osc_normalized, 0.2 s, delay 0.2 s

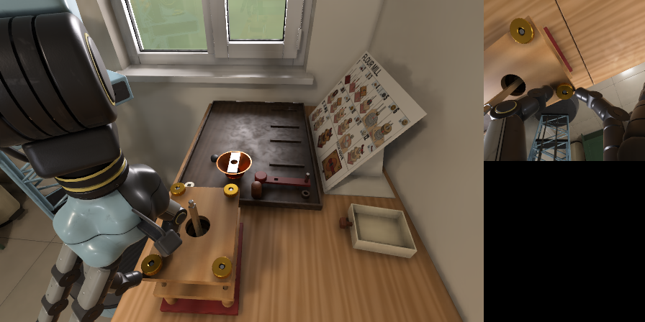R 693 -96 1022, 0 -1 -100, -3 -100 1, 37, tips 0 -31 176, 30 125 156, 0 29 178, -30 124 158. Camera 912 -141 1364, -46 60 -66, 81 59 -3

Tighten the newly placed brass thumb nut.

[-0.005, 0.002, 0.000, -0.004, 0.002, 0.588, 0.51, 0.000, 0.000, 0.000, 0.000, 0.000, 0.000, 0.000, 0.000, 0.000, 0.000, 0.000, 0.000]
